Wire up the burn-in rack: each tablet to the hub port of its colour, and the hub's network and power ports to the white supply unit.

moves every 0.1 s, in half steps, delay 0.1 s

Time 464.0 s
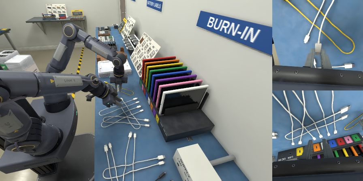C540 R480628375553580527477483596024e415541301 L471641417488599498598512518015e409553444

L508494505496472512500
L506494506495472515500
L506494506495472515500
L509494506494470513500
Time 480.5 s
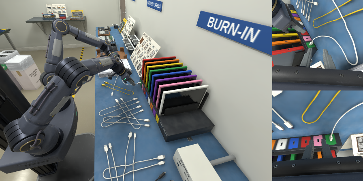C540 R498633427556581516477498597020e442561347 L474625464557560444457580542028e379551466

R485488422504500502500 L487500465512482511497
R486490416504500502500 L486502459512480516500
R488490415506500501500 L487504454512480516500
R486490419506500501504 L486506452512478519500
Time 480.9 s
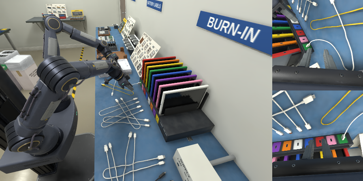C540 R495631411555582518476494597020e439553331 L471626457558569456445573541031e374545459

R486490416 L484506449513476520500
R488490415503500501500 L485506448513476520500
R490492418504500502500 L485506448510474520500
R491492420504500502504 L487506447509472521500
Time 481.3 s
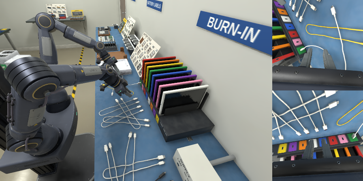C540 R492629393555581521476491597020e431547316 L469628446553580472429560537029e370541452

R491492423504502502497 L487506447508472523500
R490492421506502501500 L485506448506472525497
R492492424 L488506451505472523507
R491490430503500501508 L489504453504472521500
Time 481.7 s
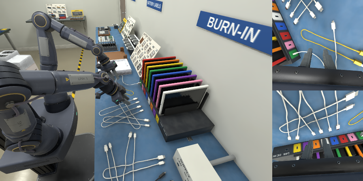C540 R491628376554581524477487596024e421543304 L466629435543589487414545524029e372539446

R492492436503500501500 L491506453504472521500
R491492442503500501500 L492506458503474519500
R494494449 L494506461502476518500
R494496454501500502500 L496506464501478516500
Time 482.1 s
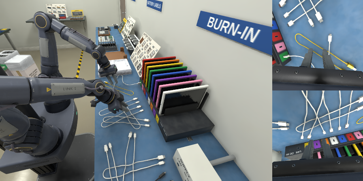C540 R489626362553581526477484596022e411541296 L464631425530595498405530507026e378539441

R495496463503500501500 L499506469499478513500
R493496471 L503506475498480511500
R494496483 L504508476498480511500
R495498489 L506510477498480511500
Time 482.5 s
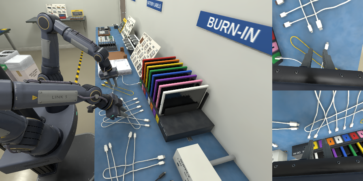C540 R488625354553580527477483596022e405541293 L464632418520598501402520491026e385539437

L506510477499480510500
L506510477498478508500
L504510476497478509500
L504510476497478509500
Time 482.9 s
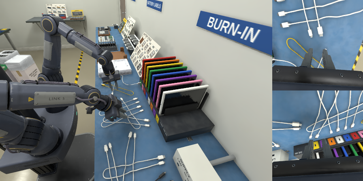C540 R488625352553580527477483596022e404540293 L466635413512599503404512476026e392541432

L505512478497480509500
L504512481497482507500
L501510483497482507500
L501508483496484505500
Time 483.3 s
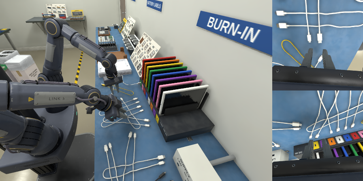C540 R488625352553580527477483596022e404540293 L467637408505600502408505461026e398543428

L500506486498486504500
L500506488498490504500
L502504492499492503500
L501502497498494501500
